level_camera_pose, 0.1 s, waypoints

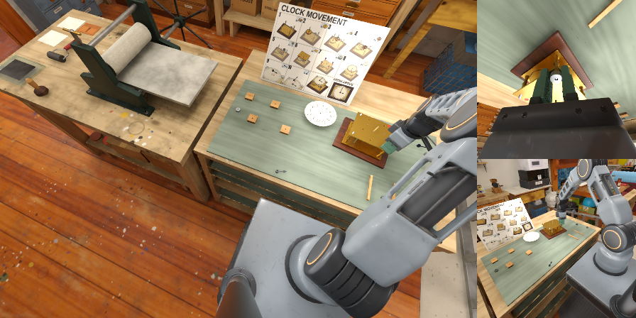R 528 627 353, 0 100 0, -84 0 -55, 19. Base. Camera 729, 0 90 44, 100 0 0
R632657338500600500416500445019 B500500500

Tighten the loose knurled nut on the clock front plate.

R632657338500600500401500515000 B501500500
